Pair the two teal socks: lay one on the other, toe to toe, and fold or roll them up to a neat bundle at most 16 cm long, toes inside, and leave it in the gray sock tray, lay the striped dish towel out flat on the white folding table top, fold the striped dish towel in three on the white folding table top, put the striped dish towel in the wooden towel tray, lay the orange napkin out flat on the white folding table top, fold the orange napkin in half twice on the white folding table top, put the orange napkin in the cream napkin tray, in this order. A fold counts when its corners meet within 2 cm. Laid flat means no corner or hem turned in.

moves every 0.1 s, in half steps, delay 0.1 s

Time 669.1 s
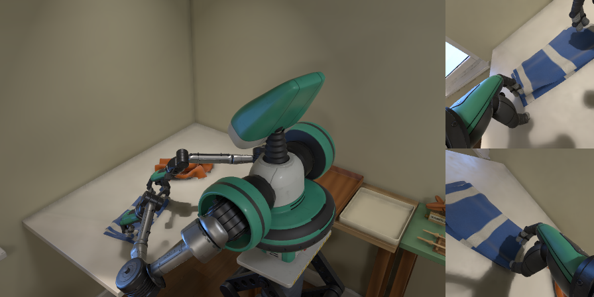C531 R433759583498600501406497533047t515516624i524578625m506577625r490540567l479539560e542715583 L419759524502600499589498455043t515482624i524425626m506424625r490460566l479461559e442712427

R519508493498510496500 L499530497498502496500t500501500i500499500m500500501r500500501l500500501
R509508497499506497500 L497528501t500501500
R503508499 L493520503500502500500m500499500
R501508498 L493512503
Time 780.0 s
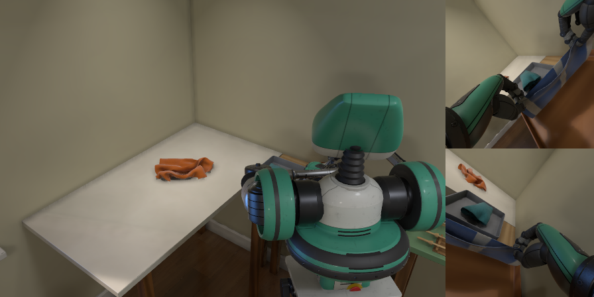C531 R625741622477594525436466569000t516541623i524555625m507555624r490543556l478542551e676709515 L591742579482594529550534420000t516460623i523445625m506445624r490457556l478458551e530700525

R516516486496500495500 L516516486495500497500
R516516486495500497500 L516516486495500497500
R518516488495500497500 L516516486495500497500
R518518488496500495500 L516516486495500497500
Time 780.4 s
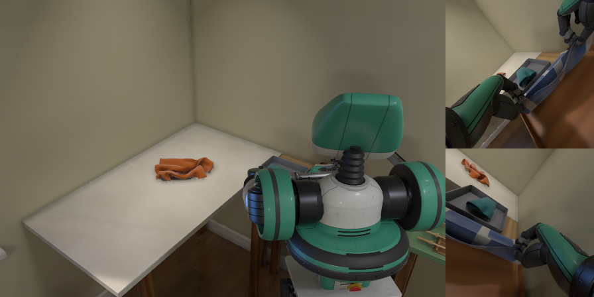C531 R628744619479595522435470570000t516541623i524555625m507555624r490543556l478542551e678710513 L595745576484595526551530419000t516460623i523445625m506445624r490457556l478458551e532702524

R515518488494498494500 L515518488493500496500
R515518488494498494500 L515518488493500496500
R514518490493500496500 L515518488493500496500
R515520488493502496500 L515518488493500496500
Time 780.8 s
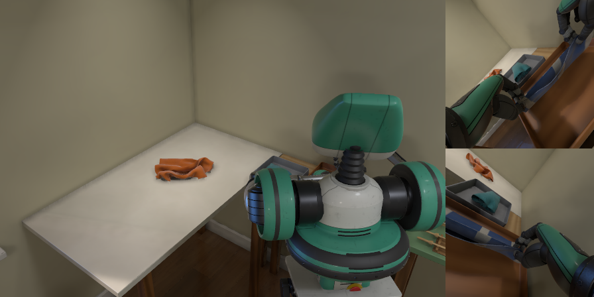C531 R631748616483597518433475570000t516541623i524555625m507555624r490543556l478542551e679710512 L598749574487597521552525418000t516460623i523445625m506445624r490457556l478458551e534704523

R515518488494500494500 L514518490493500496500
R514518490494500494500 L514518490493500496500
R512518489494500494500 L515520488493500496500e508504498
R512520489494500494500 L513520487493500496500
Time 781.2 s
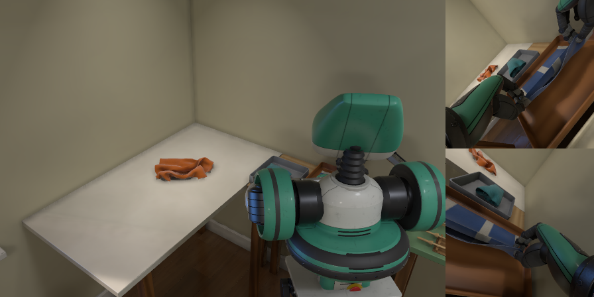C531 R635753614487598514433481572000t516541623i524555625m507555624r490543556l478542551e680710511 L601753571490598516553519417000t516460623i523445625m506445624r490457556l478458551e536706522

R515520488494500494500 L515518488493500496500
R515518488493500496500 L515518488494500494500
R512520489493500496500 L513522492493500496500
R510522492496500495500 L509522494493500496500
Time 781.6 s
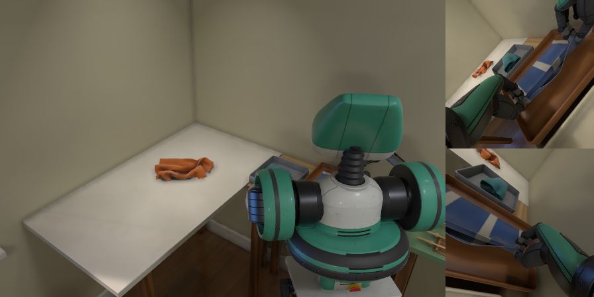C531 R638757611491599509432487572000t516541623i524555625m507555624r490543556l478542551e681710510 L605758568494599511553513416000t516460623i523445625m506445624r490457556l478458551e538707521

R505522496496500495500 L506522494495500497500
R501520498496500495500 L501520498495500497500
R500516500496500495500 L500516500
R500512500 L500512500497500498500
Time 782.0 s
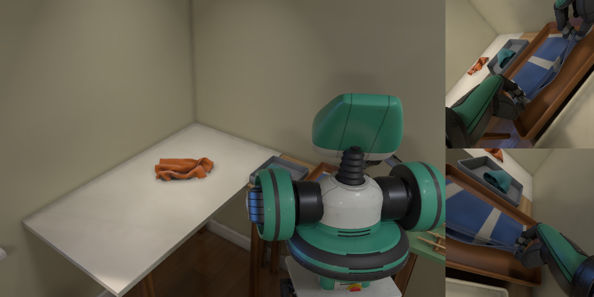C531 R639762610495600506432492573000t516541623i524555625m507555624r490543556l478542551e680710510 L606762568496600507553508416000t516460623i523445625m506445624r490457556l478458551e540709519

L500506500
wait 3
Ri498494498
Rt500506498i499498499m499499499r500499501l500499501 Lt500494498i500502499m500501499r500501502l500501501
Rt499494500i500507500m500507500r500499504l501498505 Lt500506500i501493500m500493500r500501504l501503503
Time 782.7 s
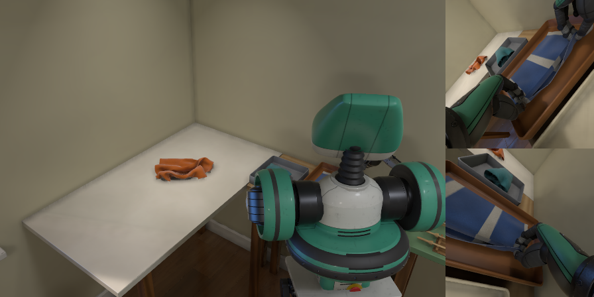C531 R639763610495600506432493573000t516541623i524555625m506555624r490543556l478542551e680711511 L606764568497600506553507416000t516460623i523445625m506445624r490457556l478458551e539710519

Rt499485501i500513500m500512501r500496507l500499506 Lt499514501i501487500m500487501r500504507l501502507
Rt499483502i500513501m500513502r500498508l501498507 Lt499516502i500487501m500487502r500502507
Ri500508501m500508502 Li500492501m500492501r500501505l500500504
Rt500496501m500503501r500500502 Lt500504500r500499503
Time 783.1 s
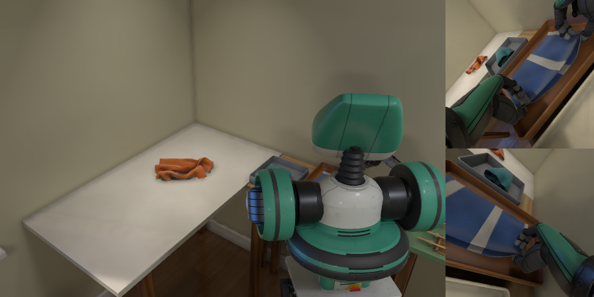C531 R639763610496600505432493573025t515527624i524567625m506568625r490540564l479539558e680711511 L606764568497600506553507416025t515473624i524433625m506432625r490460564l479460558e539710519

Rr500500501l500500501 Lt500501500r500500502l500500501
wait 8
R501498498 L501498498
R502494497 L503494495
R505492496 L506490494
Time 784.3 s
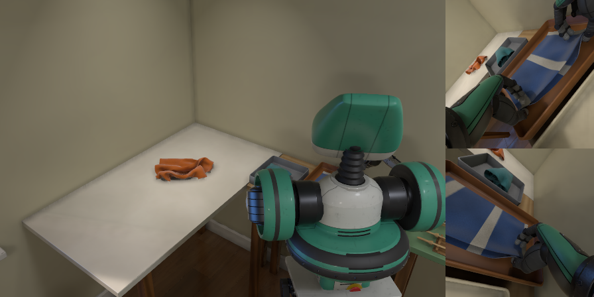C531 R639763610495600506432493573028t515525625i524568626m506569626r490540566l479539560e680711511 L606764568497600506553507416029t515475624i524432626m506431625r490460566l479460559e539710519

R506490494 L506490494
R506490494 L505490496
R506490494 L505490496
R505490496 L505490496
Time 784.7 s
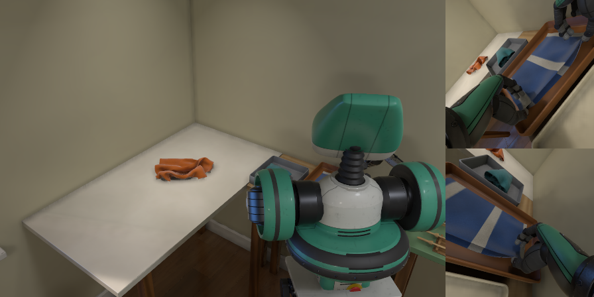C531 R641761609496600506432493573028t515525625i524568626m506569626r490540566l479539560e682710509 L607761567497600506553507416029t515475624i524432626m506431625r490460566l479460559e540709519

R505490496 L505490496
R505490496 L506490494
R505490496 L506490494
R505490496 L505490496
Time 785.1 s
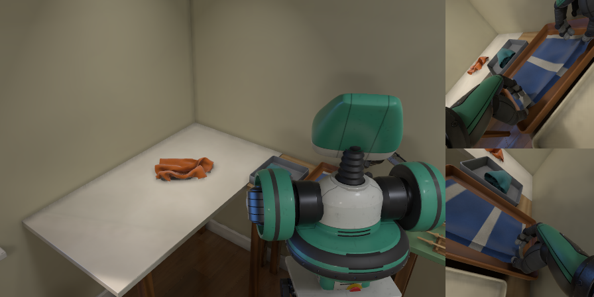C531 R642759609496600506432493573028t515525625i524568626m506569626r490540566l479539560e683709509 L608760566497600506554507416029t515475624i524432626m506431625r490460566l479460559e541709519

R506490494 L505490496e502490504
R504490493 L505490496
R503490495 L505490496
R505490496 L505490496e502490504
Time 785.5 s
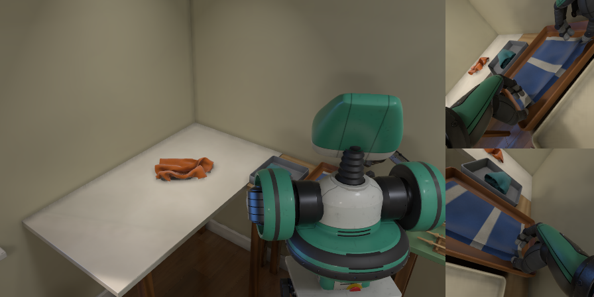C531 R643757607496600506432493573028t515525625i524568626m506569626r490540566l479539560e684708508 L609758565497600506553507416029t515475624i524432626m506431625r490460566l479460559e542708520

R505488496 L505490496
R505488496 L505490496
R505490496 L505490496e501490506
R505490496 L505488496
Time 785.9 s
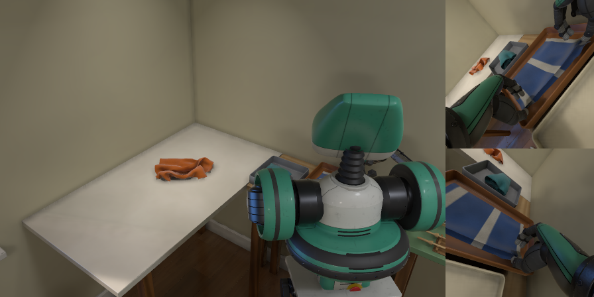C531 R644754607496600506432493573028t515525625i524568626m506569626r490540566l479539560e686707507 L611755564497600506553507416029t515475624i524432626m506431625r490460566l479460559e543705521

R503490495 L505488496
R502488497 L503488495
R504488498 L503490495
R504488498 L504490498
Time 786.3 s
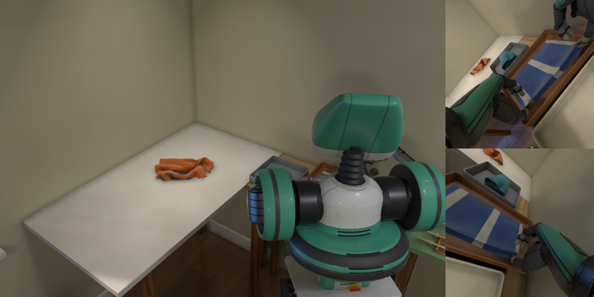C531 R645752606495600506432493573028t515525625i524568626m506569626r490540566l479539560e687707506 L611753563497600506554507416029t515475624i524432626m506431625r490460566l479460559e543704521

R505490496 L504488498
R505490496e507488500 L504488498e502488504
R504488498 L504488498
R502488497 L504488498
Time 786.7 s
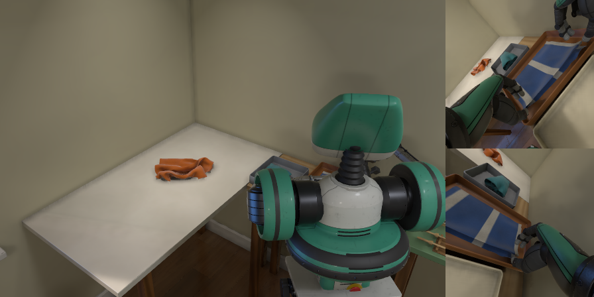C531 R646750605496600506432493573028t515525625i524568626m506569626r490540566l479539560e688705506 L612751563497600506553507416029t515475624i524432626m506431625r490460566l479460559e544702522

R502490497 L503490495e501488506
R504488498 L502490497
R504488498 L501488498
R502488497 L502488497e501488506
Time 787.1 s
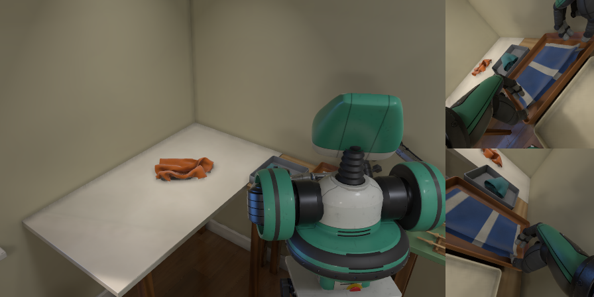C531 R646748605496600506432493573028t515525625i524568626m506569626r490540566l479539560e689704506 L613749562497600506553507416029t515475624i524432626m506431625r490460566l479460559e544701522

R501488498 L502488497
R501490498 L504490498
R501492498 L503494499
hold
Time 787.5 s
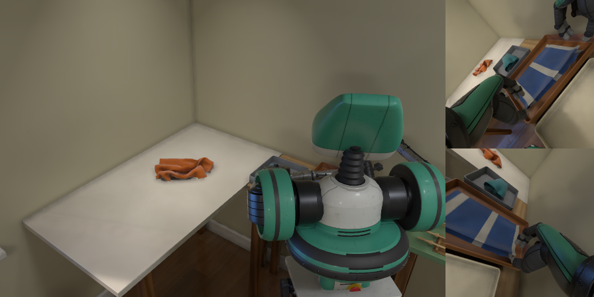C531 R647746604495600506432493573028t515525625i524568626m506569626r490540566l479539560e690704505 L614746562497600506553507416029t515475624i524432626m506431625r490460566l479460559e545699523

hold
hold
R494504506497500498500t500505500i500495500m500495500 L492502505498500499500t500496500i500505500m500504500
R488508511493500496500t500506500i500494500m500494500 L486506510495500497500t500495500i500506500m500505500e483490508
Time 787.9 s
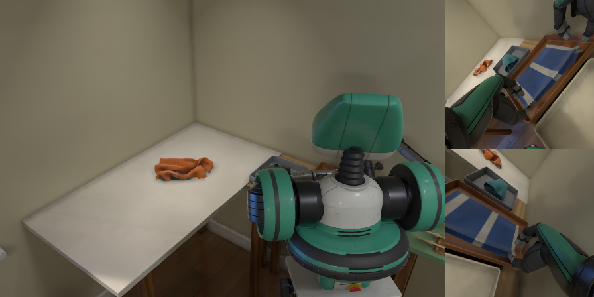C531 R647745604496600505432493573028t515526625i524568626m506569626r490540566l479539560e690703505 L614746562497600506553507416029t515475624i524432626m506431625r490460566l479460559e545699523

R480510516491500492500t500506500i500494500m500494500 L480512516492500495500t500495500i500506500m500505500e476484511
R478514519489500491500t500506500i500494500m500494500 L478514519490500493500t500495500i500506500m500505500
R478518519489500491500t500505500i500494500m500494500 L479516517490502493500t500496500i500506500m500505500
R483520515490500489500t500505500i500494500m500494500 L484518514490502493500t500496500i500506500m500505500
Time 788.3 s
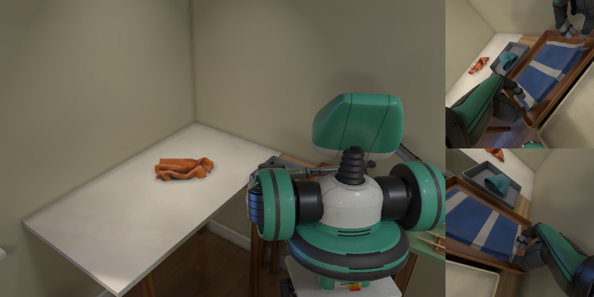C531 R643748608501600498432502573013t515533625i524561626m506561626r490540566l479539560e684703511 L610749565501600500553499415016t515469624i524439626m506438625r490460566l479460559e540697525

R488520511490500489500t500503499i500498499m500498499 L488518511490500493500t500496500m500505500
R490520508489500491500t500509497i499495498m500495498r500500499l500500499 L492520509490500493500t500496500m500504500
R495522504491500492500t500502499i500498499m500498499r500500501l501500500 L495522504492500495500m500501500
R497524501494500494500t500506498i499496499m500496498r500500499l500500499 L497524501495500497500t500495499i500503499m500502499r500500499
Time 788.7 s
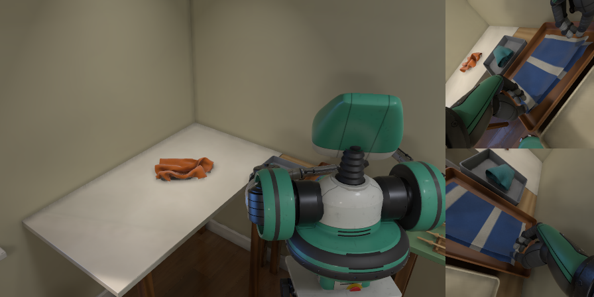C531 R641754610509599489432514572000t515541623i523554624m506555624r490540565l479539559e676703518 L607754567506599491553490416005t515464624i524444626m506443625r490460566l479460559e536700524

R500522500498500496500t501509497i499495499m499495498r500500497l500500498 L500522500498500496500t500498500i500501500m500501500r500499500
R500520500499500497500t501513495i499494498m499494497l501500497 L500520500498500496500t500497499i500502499m500502499r500500499
R500518500499500497500t501510496r500500497l501501497 L501516498t500493498i499503499m500504499r500500498l500500498
R498514499498500499500t500494502i501503501m501504502r500500502l500500502 L501514498498500499500t499500500i500499500m500500501r500500501l500500501
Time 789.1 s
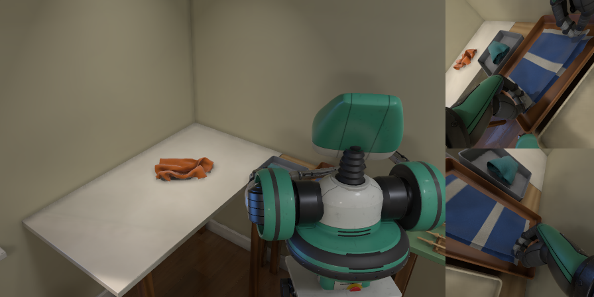C531 R641758610511599488433517572000t515544622i523552624m506552623r490540563l479539557e675704519 L607758567508599489552487416000t515461624i524446625m506445625r490460565l479460559e536702524

Rm501504502l500500502 Lt500502501m500499501r500500501
Ll500500501
Rr500500502l500500501
Rl500500501
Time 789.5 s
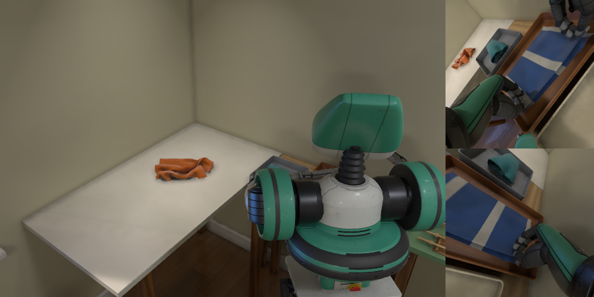C531 R641759610512598487433517572002t515538624i524555625m506555625r490540565l479539559e674704519 L608760567508599489552486416002t515461624i524445625m506445625r490460566l479460559e536703523

R500500500
R501504498 L500502500
R501506498 L500506500
R503508499 L500508500
R503510499 L501508498
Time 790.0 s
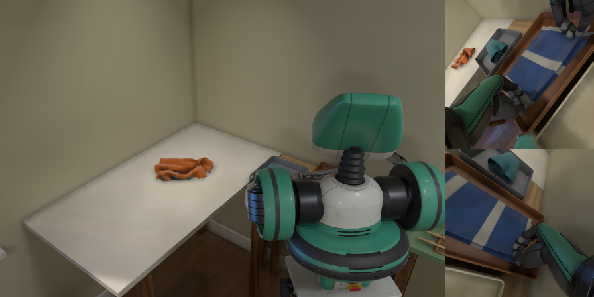C531 R641760610512599487433517572002t515538624i524555625m506555625r490540566l479539559e674705519 L608761567508599489552486416002t515462624i524445625m506445625r490460566l479460559e536703523

R501510498 L501510498499500502500e506496502
R501510498 L500510500
R501512498499500497500 L502508501
R501510498 L502508501
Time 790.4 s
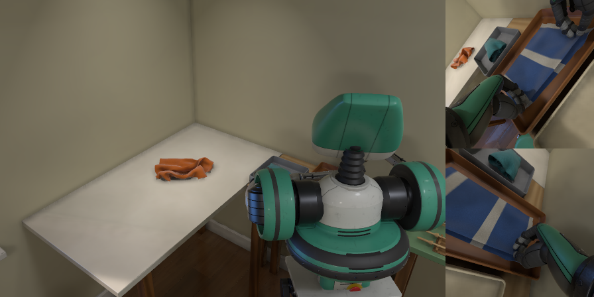C531 R642763609512598487433518572002t515538624i524555625m506555625r490540566l479539559e674706519 L608763567507599488552486416002t515462624i524445625m506445625r490460566l479460559e537703523

R500508500 L500508500
R501508498 L500506500
R501506498 L500504500
hold
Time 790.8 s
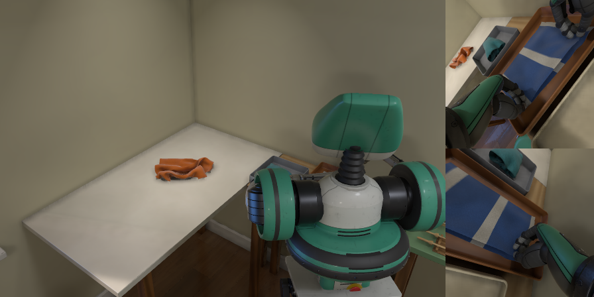C531 R642765609513598487433518572002t515538624i524555625m506555624r490540566l479539559e673706519 L608764567507599488552486416002t515462624i524445625m506445625r490460566l479460559e538703523

Rm500501501 L500502500
hold
hold
Ri499500500m500501501
hold
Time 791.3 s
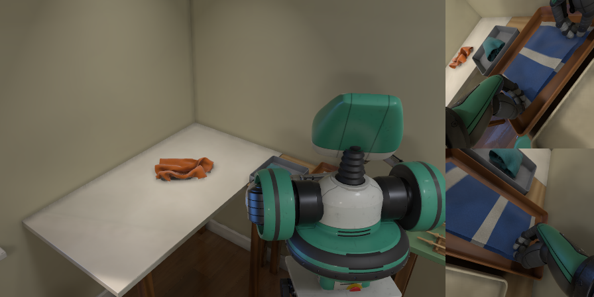C531 R642765609513598487433518572002t515538624i524555625m506555625r490540566l479539559e673706519 L608765567507599488552486416001t515462624i524445625m506445625r490460566l479460559e538703523

hold
Rm500502501 Li500499500
Lm500499500
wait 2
R500492500i501500500 L500492500
R498480499 L500480500
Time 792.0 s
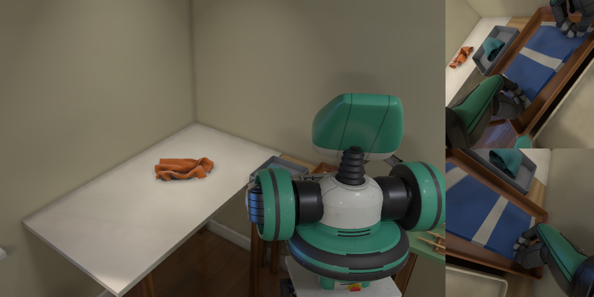C531 R642764609513598487433518572003t515538624i523555625m506555626r490540566l479539559e674706519 L608764567507599488552486416002t515462624i524444625m506444625r490460566l479460559e538703523

R494466498 L499466502
R493458496m500499499 L499458502
R496456495 L499456502
R496456495 L500456500e497470512
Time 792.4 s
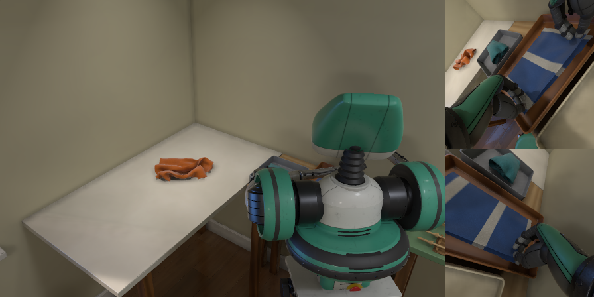C531 R641758609513598487433518572003t515538624i524555625m506556626r490540566l479539559e675705519 L608757567508599489552486416002t515462624i524444625m506444625r490460566l479460559e537701524

R494456494 L500456500e496460517
R496456495 L500456500
R499460494 L501460498e498468511
R497462493 L501464498e500462512
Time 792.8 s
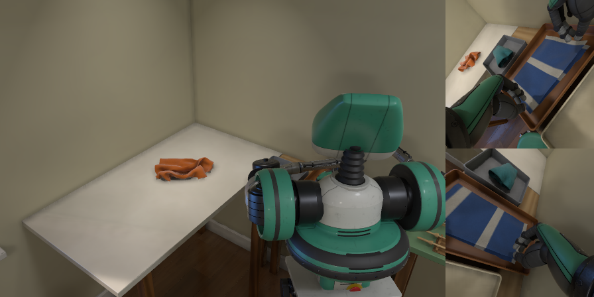C531 R640748607513598487433518572002t515538624i524555625m506555625r490540566l479539559e677702519 L608748567508599489552486416002t515462624i524444625m506444625r490460566l479460559e536695526

R497470493 L501472498
R499480497 L501480498
R500488500 L500488500
hold
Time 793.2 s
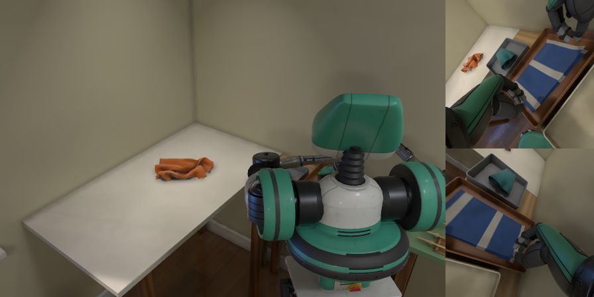C531 R640743607513598487433518572002t515538624i524555625m506555625r490540566l479539559e679700519 L608742567508599489552486416002t515462624i524444625m506444625r490460566l479460559e536690528

hold
hold
R498506503502498501500t500494500i500507500m500506500
R496514507504498505500t500488500i500512500m500512500
R496522509506498506500t500484500i500517500m500517500
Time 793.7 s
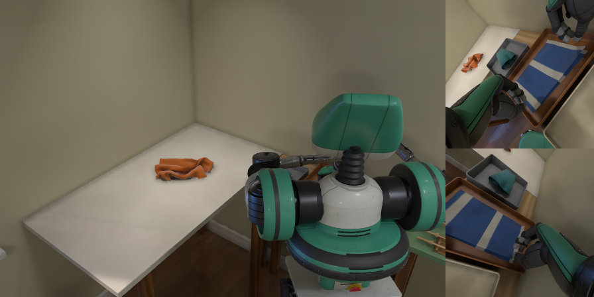C531 R639743607512599488432517571008t515535624i524558625m506558625r490540566l479539559e678700519 L608742567507599488552486416002t515462624i524444625m506444625r490460566l479460559e536689528

R497528512507498507500t500484500i500515500m500516500
R496530514507498507500m500510500
R496530514507496507500
R496528514507496507500
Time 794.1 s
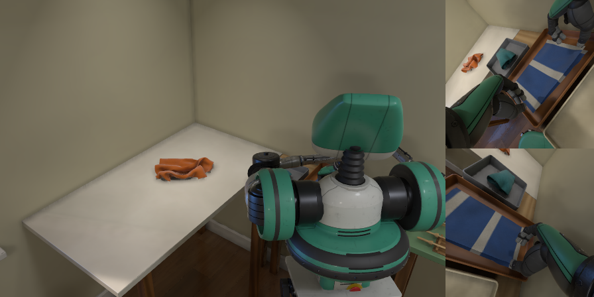C531 R638750611506600493430509571043t515518624i524576625m506576625r490540566l479539559e677704518 L608742567507599488552486416002t515462624i524444625m506444625r490460566l479460559e536689528

R496528514507498507500
R496526514508498505500
R497524512507498504500
R497518508504498505500
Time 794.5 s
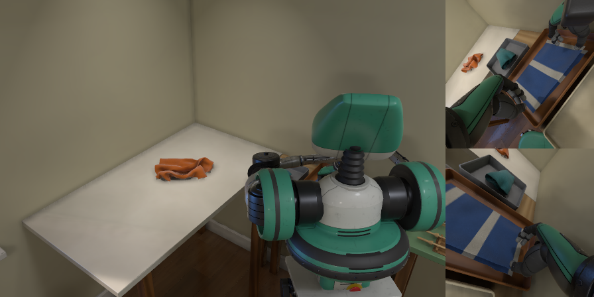C531 R637756613502600498428503570044t515517624i524576625m506576625r490540566l479539559e675706518 L608742567507599488552486416002t515462624i524444625m506444625r490460566l479460559e536689528

R497512505504498505500
R498506503503500502500
hold
hold
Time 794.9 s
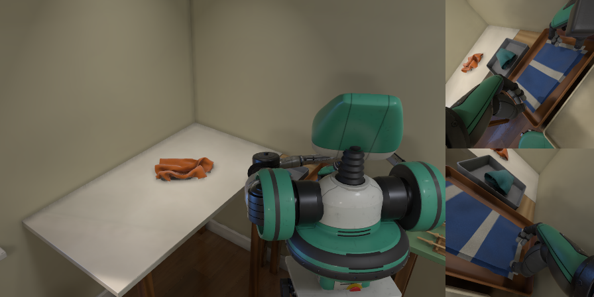C531 R637758615500600500428500569044t515517624i524576625m506576625r490540566l479539559e674707518 L608742567507599488552486416002t515462624i524444625m506444625r490460566l479460559e536689528

hold
R501504498
R501508498
R503510499
R503510499
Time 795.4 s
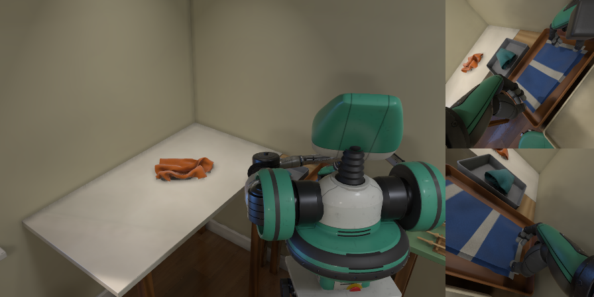C531 R637759614500600500428500569044t515517624i524576625m506576625r490540566l479539559e673708518 L608742567507599488552486416002t515462624i524444625m506444625r490460566l479460559e536689528

R501512498e503498499
R501512498
R503510499
R501510498
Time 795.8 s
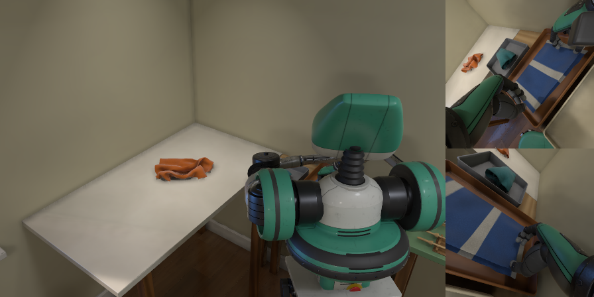C531 R637762614500600500428500569044t515517624i524576625m506576625r490540566l479539559e674708518 L608742567507599488552486416002t515462624i524444625m506444625r490460566l479460559e536689528

R501510498502500501500
R501508498
hold
R500502500
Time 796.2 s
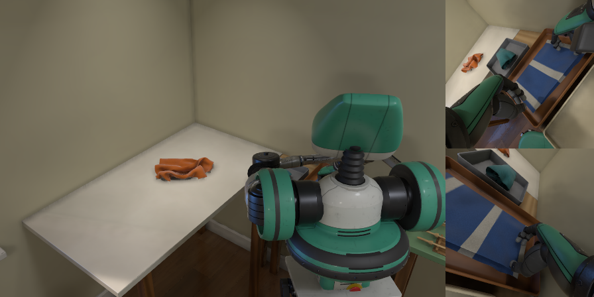C531 R638764614499600501428499569044t515517624i524576625m506576625r490540566l479539559e674708517 L608742567507599488552486416002t515462624i524444625m506444625r490460566l479460559e536689528

hold
hold
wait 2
R500500500
R500502500
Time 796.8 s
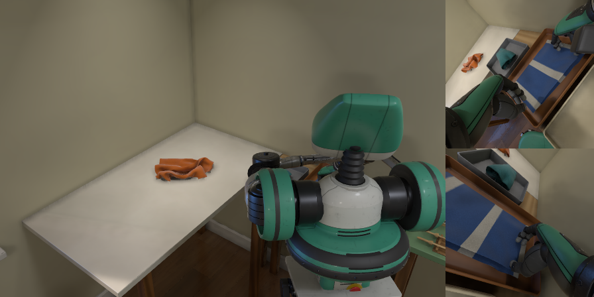C531 R638764614500600501428499569044t515517624i524576625m506576625r490540566l479539559e673709517 L608742567507599488552486416002t515462624i524444625m506444625r490460566l479460559e536689528

R500504500
R501504498
R499504497
R500504500
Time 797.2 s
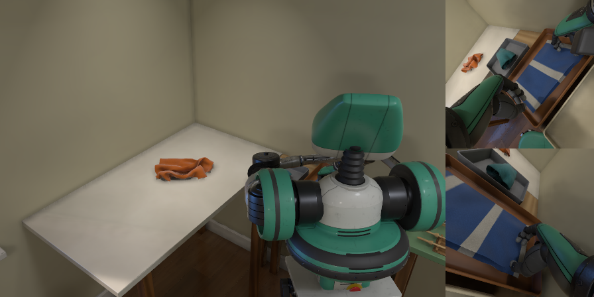C531 R638765614499600501428499569044t515517624i524576625m506576625r490540566l479539559e673709517 L608742567507599488552486416002t515462624i524444625m506444625r490460566l479460559e536689528

R500502500
hold
Rt500501500
Rm500500501
hold
Rt500504500i500497500m500497500
R500504500i499499500m500499500
